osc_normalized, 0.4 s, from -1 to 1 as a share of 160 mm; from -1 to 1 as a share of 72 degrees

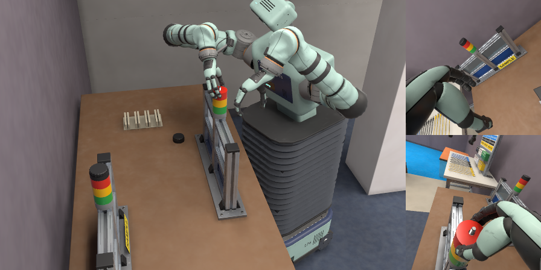R 457 65 359, -24 36 -90, 82 57 1, 42, tips 13 12 104, 18 66 105, 3 67 105. L 557 331 464, 1 6 -100, -99 14 0, 59, tips 10 -4 104, 18 -76 105, 4 -75 105. Base. Camera 1294 1134 1142, -47 -66 -58, -81 58 0

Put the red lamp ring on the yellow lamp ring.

[0.002, 0.001, -0.001, 0.000, 0.000, 0.000, -0.59, -0.026, -0.182, 0.017, -0.008, 0.128, 0.015, 0.003, 0.106, 0.014, 0.000, 0.000, 0.000, 0.000, 0.000, 0.000, -0.46, 0.000, 0.000, 0.000, 0.000, 0.000, 0.000, 0.000, 0.000, 0.000, 0.000, 0.000, 0.000]
